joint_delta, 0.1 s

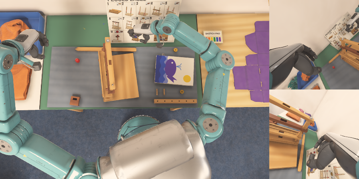R joints 79 45 -64 88 90 -58 -5, 576 -165 253, -1 21 -98, 72 68 14, 15, tips 18 26 106, 17 68 107, 6 44 74. L joints 114 37 -62 74 85 -95 13, 560 223 508, 0 0 -100, -91 42 0, 33, tips 15 -23 125, 24 -70 125, 7 -71 126. Torso joints 331. Base. Camera 188 13 1154, 16 -7 -98, -38 -93 0

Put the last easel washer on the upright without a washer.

R456535506475557496356501t500500499i500500500m500500500 L499500499500499501500501t500499500i500499500m500500500 B500500500
